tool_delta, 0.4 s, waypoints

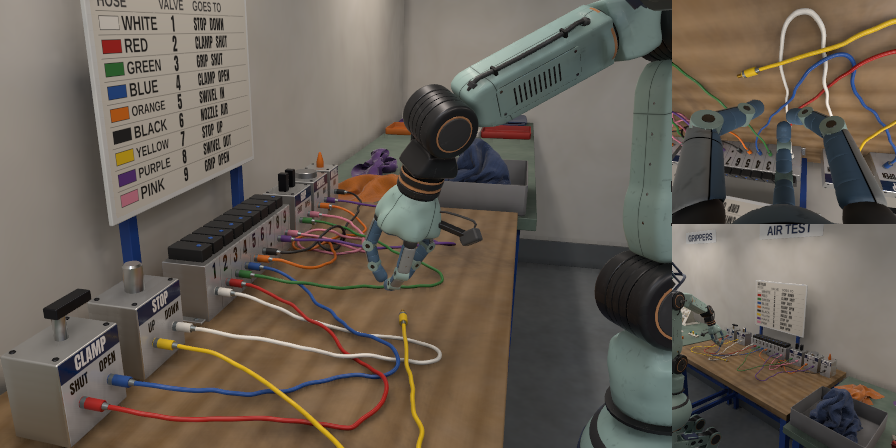R 75 347 833, -22 94 26, -80 -2 -59, 21, tips 0 -34 146, 10 6 146, -9 5 146. Base. Camera 461, 0 30 95, 100 1 0

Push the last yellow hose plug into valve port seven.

R482461548525486559499t500500500i500500500m500500500 B500500500
